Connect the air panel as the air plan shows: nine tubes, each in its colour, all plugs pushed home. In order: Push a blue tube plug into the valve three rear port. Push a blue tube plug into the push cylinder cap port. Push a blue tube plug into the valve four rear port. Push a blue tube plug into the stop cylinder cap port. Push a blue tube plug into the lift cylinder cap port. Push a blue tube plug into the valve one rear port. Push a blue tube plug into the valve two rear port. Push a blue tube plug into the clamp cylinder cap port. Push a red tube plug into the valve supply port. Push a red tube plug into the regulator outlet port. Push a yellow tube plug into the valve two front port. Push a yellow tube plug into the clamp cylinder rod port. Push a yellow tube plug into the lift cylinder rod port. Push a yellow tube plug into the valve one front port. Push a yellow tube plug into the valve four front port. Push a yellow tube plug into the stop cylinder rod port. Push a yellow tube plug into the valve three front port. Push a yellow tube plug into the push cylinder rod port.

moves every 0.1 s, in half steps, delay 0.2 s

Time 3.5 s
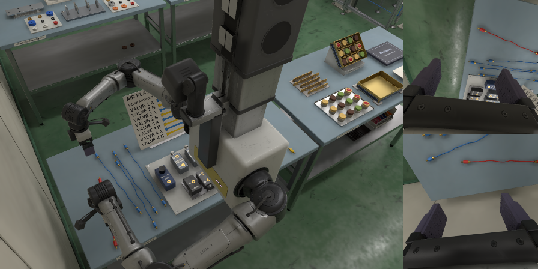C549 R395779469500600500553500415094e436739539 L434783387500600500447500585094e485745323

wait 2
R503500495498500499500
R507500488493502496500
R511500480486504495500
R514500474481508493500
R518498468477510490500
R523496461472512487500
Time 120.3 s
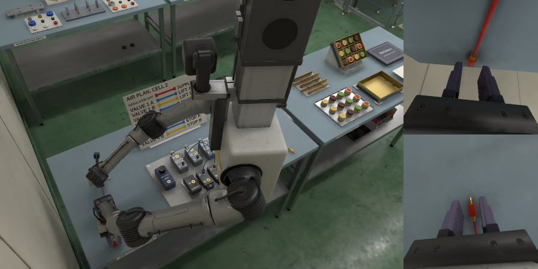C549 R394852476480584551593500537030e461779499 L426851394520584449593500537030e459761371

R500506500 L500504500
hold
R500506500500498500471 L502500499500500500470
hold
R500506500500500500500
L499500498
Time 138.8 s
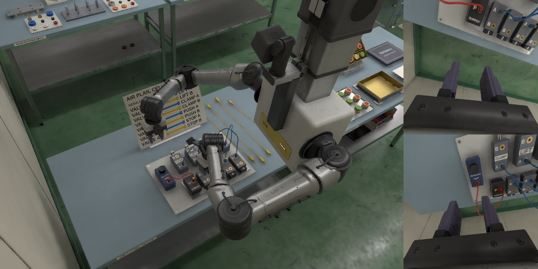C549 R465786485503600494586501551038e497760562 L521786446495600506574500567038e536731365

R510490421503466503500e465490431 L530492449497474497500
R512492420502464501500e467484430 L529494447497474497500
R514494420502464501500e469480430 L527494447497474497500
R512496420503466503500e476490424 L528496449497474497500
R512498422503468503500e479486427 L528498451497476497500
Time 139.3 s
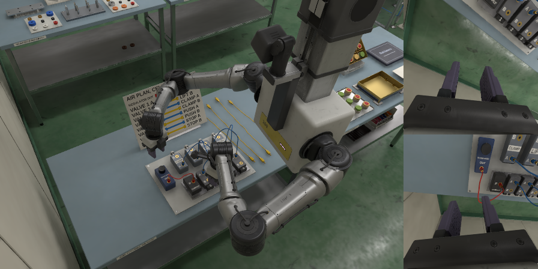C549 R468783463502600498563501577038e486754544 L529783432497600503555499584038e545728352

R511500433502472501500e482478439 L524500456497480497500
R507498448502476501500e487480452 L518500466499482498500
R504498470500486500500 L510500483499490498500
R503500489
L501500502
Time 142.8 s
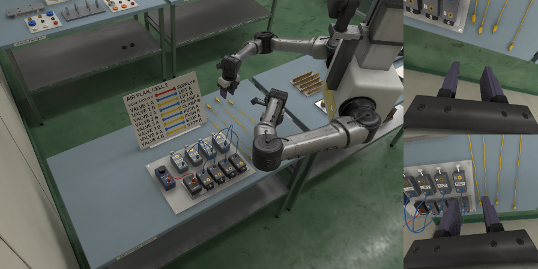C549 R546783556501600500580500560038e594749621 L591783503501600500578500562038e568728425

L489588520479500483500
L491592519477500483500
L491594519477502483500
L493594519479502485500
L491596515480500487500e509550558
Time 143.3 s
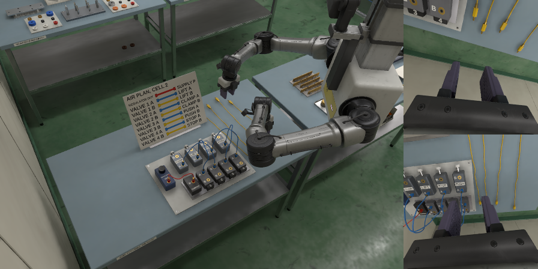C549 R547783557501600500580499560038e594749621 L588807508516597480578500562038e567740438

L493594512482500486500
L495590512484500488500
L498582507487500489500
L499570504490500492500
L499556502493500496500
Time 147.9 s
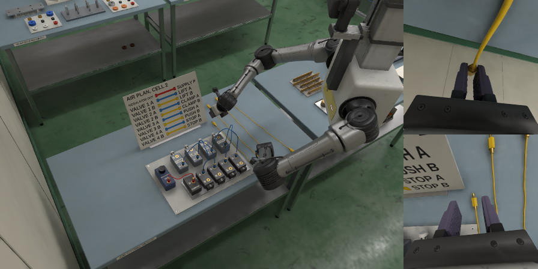C549 R535837575471587540580500559038e600767615 L607853476532585458579500561014e579767431

R500522500
hold
hold
R500500500
hold
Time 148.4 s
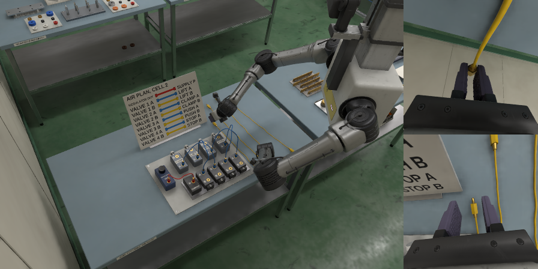C549 R535844576468585542580500559038e600772611 L607853476532585458579500561014e579767430

hold
hold
R498502499
hold
R500500500
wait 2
R502514499500500500492
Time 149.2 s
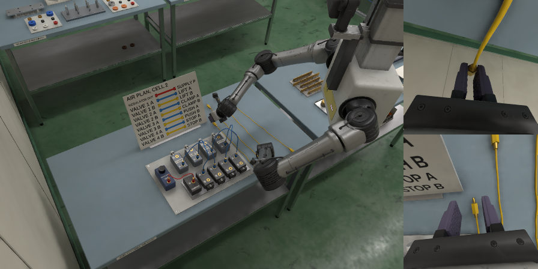C549 R535844575468585542580500559038e600772611 L607853476532585458579500561014e579767430

R506530498
R508538498
R504536501502500499500
R502528499 L500500500
R499520498
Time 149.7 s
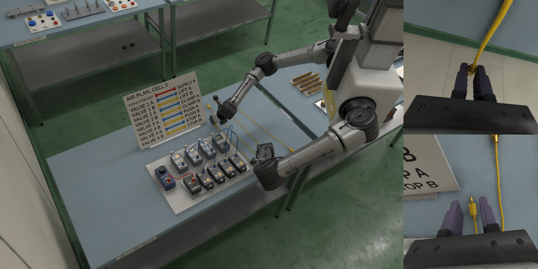C549 R536849575468585542581500559030e601774609 L607853476532585458579500561014e579767430

R500510500
hold
R500500500
R500500500500500500470
hold
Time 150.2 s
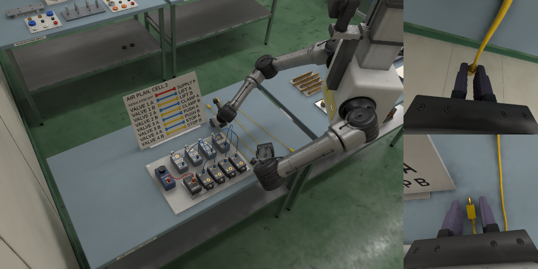C549 R536854575469585543581500559030e601776607 L607853476532585458579500561014e579767430

hold
hold
hold
hold
hold
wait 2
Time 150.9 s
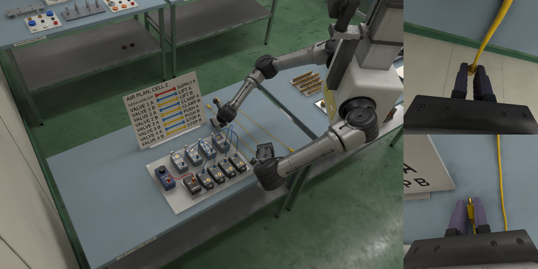C549 R536854575469585543580500559014e601776607 L607853476532585458579500561014e579767430

hold
R503484495487500491500 L495484505513500509500
R508468490474500482500e498474532 L490468511526500518500
R507460486470500479500 L487462514528502521500
R510464483469500477500 L486464516528502521500
R513466480471500477500 L486466516530500521500e500472463
R513466478472502479500 L486466516528500521500e502474462
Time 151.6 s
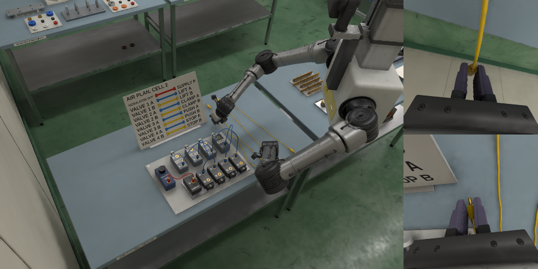C549 R538847573480594527580500559014e601772612 L605847478520594473580500560014e579763423

R510464477472502479500 L482466519528502521500
R513464478470500479500 L483466521528502521500
R514464476470500479500 L481462522528500519500
R514460474472500479500 L479458522530500521500
R513454472472500479500 L477454523530502521500
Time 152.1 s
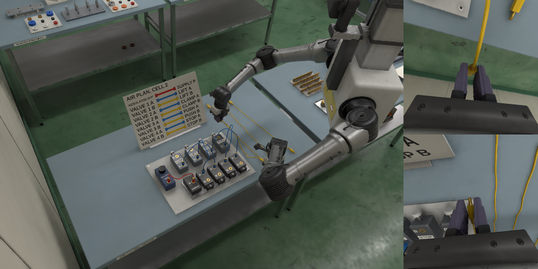C549 R541838567500600500581500559014e602769617 L601837484500600500580500560014e581757413

R515446469470500479500 L477450523528502521500
R514436467472500479500 L472438526528500521500e510478468
R512426466472502479500 L468428529528500521500
R510420475474504482500 L465420538526506518500
R511420493477508485500 L471422555523510515500
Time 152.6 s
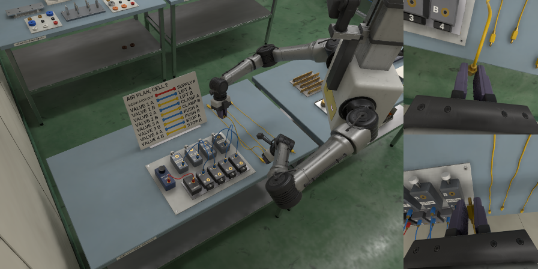C549 R545822558520594473581500559014e602767618 L594822490480594528581499559014e585752403

R509436525482516488500 L481438577518516512500e466480542
R508456552487524491500 L494458595512524507500
R507474573493528496500 L501472603507528504500
R505482581495528497500e545482559 L506482602505528503500
R503490582495526497500 L509488597504526501500e462492591
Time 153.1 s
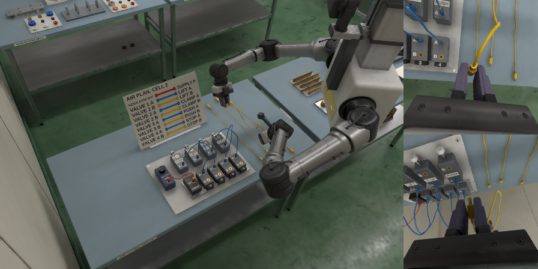C549 R547805564524585454589500546014e605763626 L588805510476585547589500546014e578747410

R502494578498526499500 L509492589502526501500e470488589
R503498567500522500500 L510496576502522501500e477488577
R502498553500518500500 L510500560502516499500e485492560
R499500529 L504500532500510500500e492496533
R500500508
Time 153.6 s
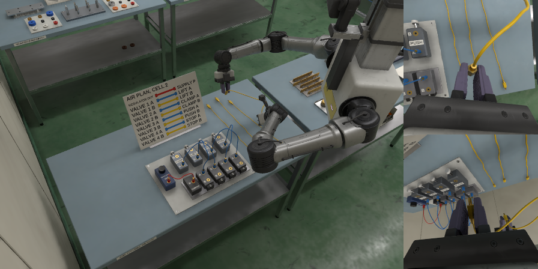C549 R548803584513584447597500524014e617759639 L591803534487584553597500524014e569744434

hold
hold
hold
B501500501
B506504508
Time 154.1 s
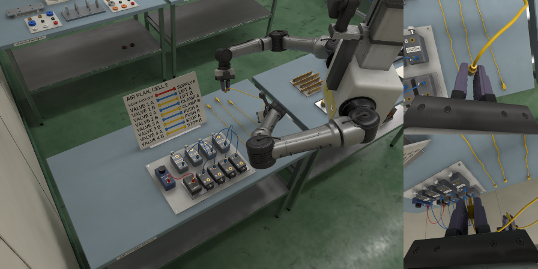C549 R548803587512584447598499522014e619759641 L591803537488584553598500521014e568744438

B516512521
B527521537
B538527550
B546529558
B549530561
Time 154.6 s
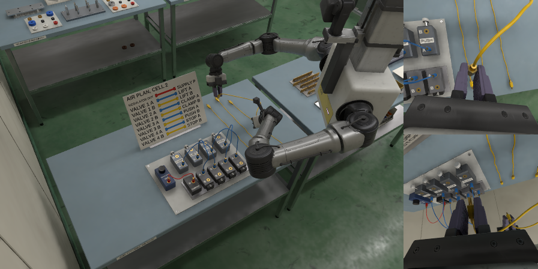C549 R534803571516584448596500529014e604759633 L581803525484584552596500529014e565744428

B549527560
B545521554
B536515543
B525510529
B511504513
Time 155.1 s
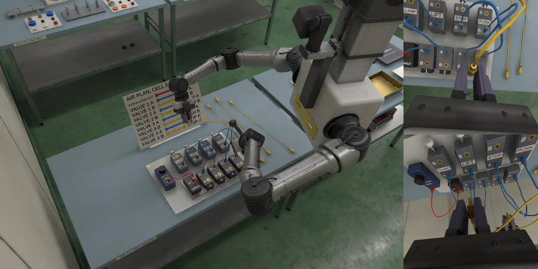C549 R497803525527584453587500550014e552759600 L552803490473584548587500549014e560744392

hold
hold
hold
hold
hold
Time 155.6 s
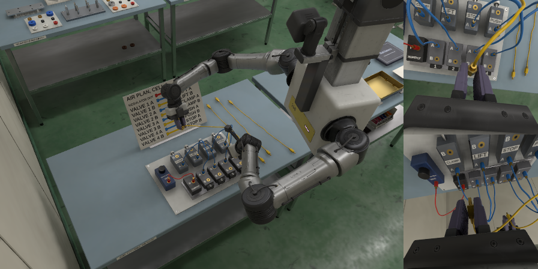C549 R493803518529584454585499553014e541759592 L549803485471584547585500552014e559744384

hold
hold
R496524493498500499508 L495522497502500501508
R492548486495500497500 L489548497505500503500
R492566479495500497500 L486566493505498503500
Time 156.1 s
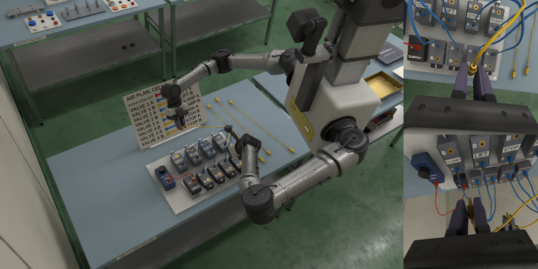C549 R492803517529584454585500553014e541759592 L549803485471584547585500552014e559744384

R489574476493500498500 L480572493505498505500
R488578476493500498500 L478576494507498504500e522548498
R488576476493500498500 L478574494507500504500
R486566479495500497500 L478564495507500504500
R487556481495500497500 L481554497505500503500
